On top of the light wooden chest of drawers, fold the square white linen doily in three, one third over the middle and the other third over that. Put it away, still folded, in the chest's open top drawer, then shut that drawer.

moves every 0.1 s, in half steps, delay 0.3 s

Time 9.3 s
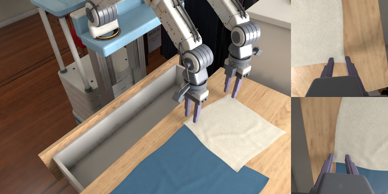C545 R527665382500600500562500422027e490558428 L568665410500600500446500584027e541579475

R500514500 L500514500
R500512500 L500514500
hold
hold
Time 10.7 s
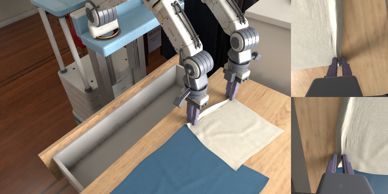C545 R528668381500600500562500422005e491560427 L569668409500600500446500584004e542583474

R507506492 L507506492
hold
hold
hold
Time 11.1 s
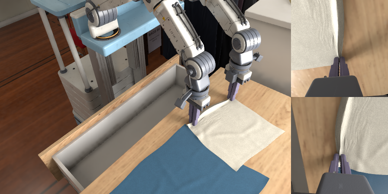C545 R529668380500600500562500422005e492562426 L569668407500600500446500584002e542586473

hold
R499502504 L498502506500498500500
R496496511500498500500 L495496513
R491488522 L489488528500494500500
R489480534500496500495 L482482542500492500500
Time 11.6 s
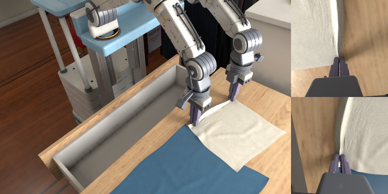C545 R529668380500600500562500422005e492562426 L570668407500600500446500584002e542587473

R485476545500494500500 L473478558500490500500
R478482558500492500500 L466482571500488500500
R472488566500492500500 L457488582502486501500
R466494571500492500500 L451494588502486501500
